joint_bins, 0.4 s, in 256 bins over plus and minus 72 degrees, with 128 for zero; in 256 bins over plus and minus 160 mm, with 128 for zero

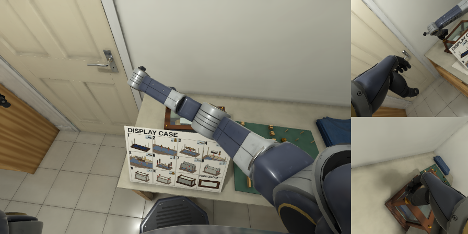R joints -17 60 -47 34 6 -104 117, 582 -51 973, 1 -1 -100, 21 -98 1, 0, tips 19 49 120, 23 60 125, 6 49 117, -10 42 58, -22 41 52. L joints 94 67 -45 101 99 -94 -28, 375 412 1260, 18 -11 -98, -85 49 -21, 66, tips 15 -6 125, 21 -87 125, 4 -87 125, -12 -88 122, -27 -89 109. Torso joints 728. Base. Head -9 56. Camera 100 -10 1577, 55 -8 -83, -15 -99 0

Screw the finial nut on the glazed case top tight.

122 134 133 113 130 129 137 18 128 126 128 128 129 128 128 129 128 128 127 131 128 127 130 128 128 128 128 128 128 128 175 128 128 128 128 128 128 128 128 128 128 128 128 128 128 128 128 128 128 128 128 128
